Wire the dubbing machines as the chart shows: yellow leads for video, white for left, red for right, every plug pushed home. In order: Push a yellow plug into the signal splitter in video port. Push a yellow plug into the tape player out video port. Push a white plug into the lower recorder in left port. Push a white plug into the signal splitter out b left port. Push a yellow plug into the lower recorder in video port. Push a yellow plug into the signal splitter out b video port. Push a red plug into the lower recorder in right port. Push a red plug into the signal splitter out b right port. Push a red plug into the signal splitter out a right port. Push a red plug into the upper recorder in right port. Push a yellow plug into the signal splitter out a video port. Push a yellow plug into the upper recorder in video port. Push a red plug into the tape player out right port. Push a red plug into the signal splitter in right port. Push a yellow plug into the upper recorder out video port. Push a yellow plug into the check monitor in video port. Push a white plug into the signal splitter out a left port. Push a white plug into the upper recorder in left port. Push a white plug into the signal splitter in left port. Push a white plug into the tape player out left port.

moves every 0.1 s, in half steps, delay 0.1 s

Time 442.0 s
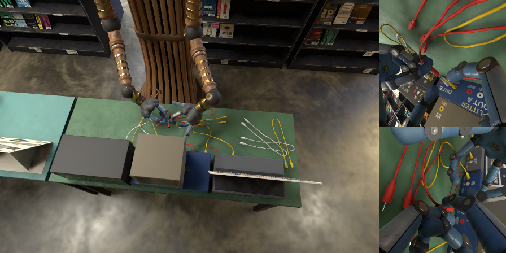C566 R462804392576546454472459413000t500517653i511500679m500475611r490500678e381739521 L475800386429567480567574509026t500523663i645500659m500477663r360500663e500739501

R479482501501506516500 L498496504r495500496
R471476499500508522500 L491490509503504499500
R463472493499510529500 L484484514506510496500r497500497
R458476490500510531500 L476480517507514495500
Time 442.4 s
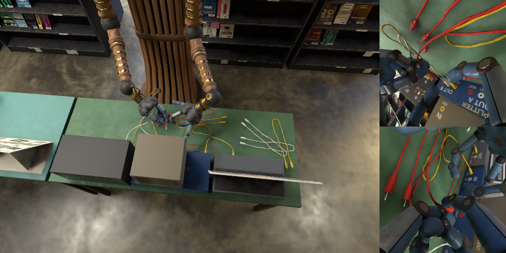C566 R457801392568554451474456414000t500516653i511500679m500476611r490500678e380739524 L474799387429567481567574509026t500523663i645500658m500477663r355500659e500739501

R455480491501510530500 L471480517510516494500
R452484494499510529500 L467480517510516494500
R450488493499512529500 L460480518510518494500
R446490491500512531500 L458482517510520494500
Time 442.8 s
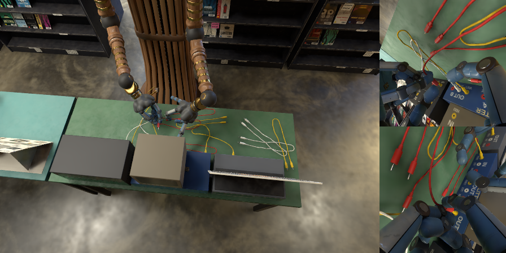C566 R447797390551568447478450416000t500517652i511500679m500476611r490500678e379739526 L468795390430572494571570506026t500523663i646500658m500477663r354500658e502739498

R442492491500510531500 L459486515510518494500
R434498494501510530500 L455488513512518495500
R424504496501512530500 L451488513512518495500
R418508495501510530500 L449490508510518494500e531492451
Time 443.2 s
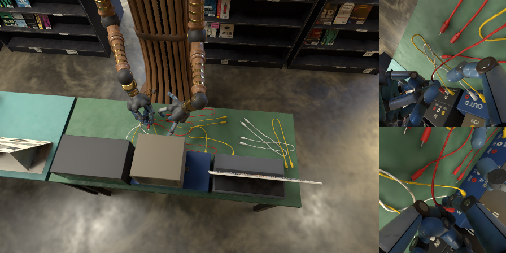C566 R433796387530577443483446418000t500517652i511500679m500476611r490500678e379739527 L459792394434575510575566501026t500523663i646500658m500477663r354500657e506739492

R414512493501510530500 L445492506510518494500
R413518490501510530500 L445494504510518494500
R415522487499510529500e498502486 L436492502510518494500
R418526477500508522500 L438492498510518494500
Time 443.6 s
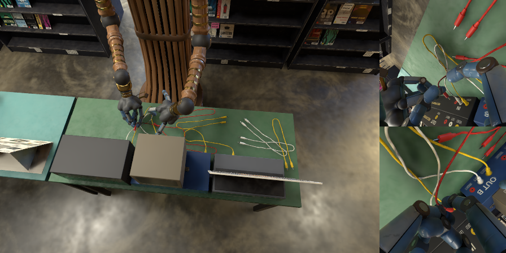C566 R414799385508581442490443419000t500516653i511500679m500476611r490500678e379739527 L447791396441577524579562496026t500523663i646500658m500477663r354500657e512736480

R425528467501506516500 L441492497509516496500
R440528459500504509500 L448494496506512496500
R458526454 L457498496505510498500
R476516454499500502500 L466498496504508500500
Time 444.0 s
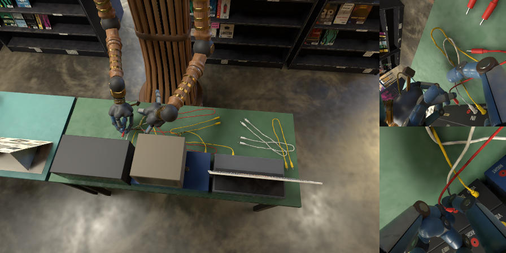C566 R397806377496581442493442419000t500517652i511500679m500476611r490499678e381740521 L434790395449578537581558490026t500523663i646500658m500477663r354500657e514731465

R488508461 L472496497503506499500
R498502481 L485496499
hold
R501498503
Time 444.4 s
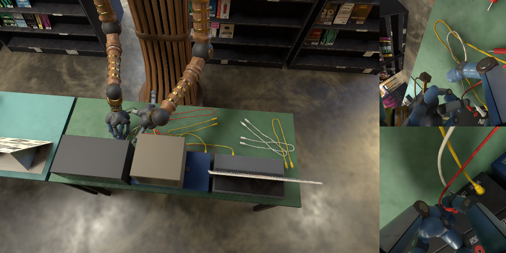C566 R394808369495581442494442419000t500517652i511500679m500476611r490499678e383740513 L428790394452577542581557488026t500523663i646500658m500477663r354500657e512728457

L500498504500500500500
hold
hold
R499498497
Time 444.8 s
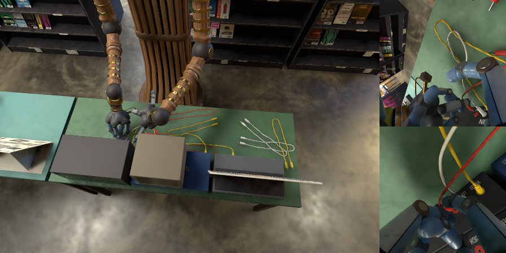C566 R394808369495581442494442419000t500517653i511500679m500475611r490499678e383740513 L428789395452577542581557488026t500523663i646500658m500477663r354500657e512728457

R499496493
R499494493
R501496494
R500498496
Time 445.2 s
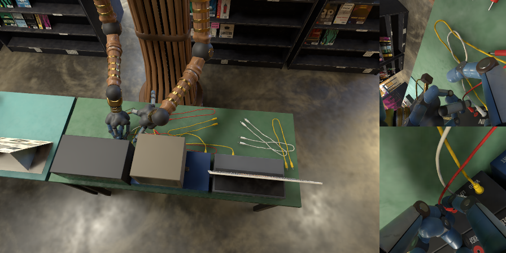C566 R394808368495581442494442419000t500516653i511500679m500476611r490499678e384739512 L428790395452577542581557488026t500523663i646500658m500477663r354500657e512728457

R497498496
R497498496
R498498495
hold
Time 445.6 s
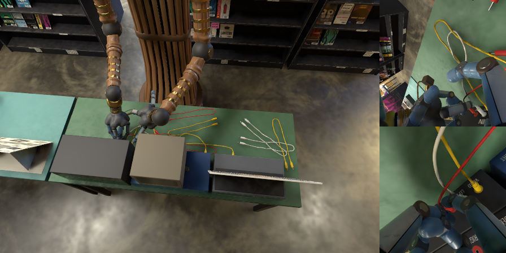C566 R394808366495581442494442419000t500517652i511499679m500476611r490499678e384739511 L428790395452577542581557488026t500523663i646500658m500477663r354500657e512728457

hold
R498500495
R497498492
R498496490
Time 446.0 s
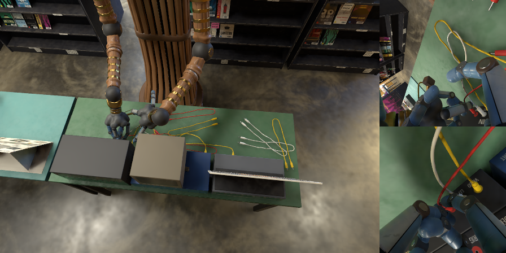C566 R394808366495581442494442419000t500517652i511498679m500476611r490498678e384739510 L428789395452577542581557488026t500523663i646500658m500477663r354500657e512728457

R498496490
R498496490
R499496488
R497494487
